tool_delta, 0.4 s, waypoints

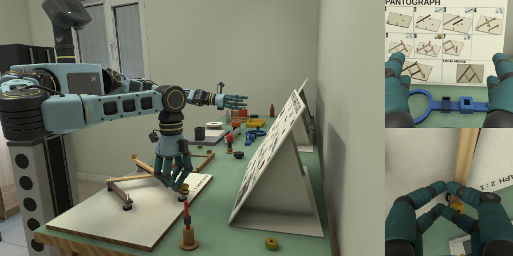R -61 282 680, 0 100 0, 72 0 70, 0, tips 19 -11 130, 19 4 128, -19 -4 123, -19 -13 131. L 235 159 1336, 93 12 -35, -35 0 -94, 112, tips 19 66 131, 19 -66 131, -19 -66 131, -19 66 131. Base. Camera 326, -1 20 98, 100 5 0

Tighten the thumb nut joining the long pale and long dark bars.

R498503503500500499545t500485501i500533503m500548508r500487500 L500501501500500500500 B500500499
